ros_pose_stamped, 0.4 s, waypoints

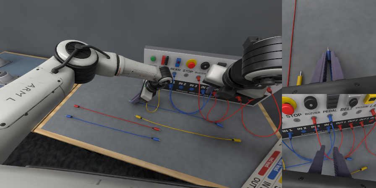R 452 -263 195, 49 -26 -83, -47 -88 -1, 24. L 502 87 22, 7 54 -84, 99 -14 -1, 12. Base. Head 6 49. Camera 147 7 507, 65 7 -76, 10 -99 0
right_pose: {position: {x: 0.4524, y: -0.2626, z: 0.1952}, orientation: {x: 0.929, y: -0.235, z: 0.279, w: 0.067}}
right_gripper: {position: 0.0236}
left_pose: {position: {x: 0.5021, y: 0.0866, z: 0.0217}, orientation: {x: -0.724, y: -0.628, z: -0.214, w: 0.189}}
left_gripper: {position: 0.0116}
base: {forward: 0.0000, left: 0.0000, turn_left: 0.000}
head: {pan: 0.101, tilt: 0.864}

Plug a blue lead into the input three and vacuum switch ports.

right_pose: {position: {x: 0.4524, y: -0.2624, z: 0.1954}, orientation: {x: 0.928, y: -0.235, z: 0.280, w: 0.067}}
left_pose: {position: {x: 0.4923, y: 0.1253, z: 0.0472}, orientation: {x: -0.728, y: -0.622, z: -0.216, w: 0.188}}
left_gripper: {position: 0.0000}
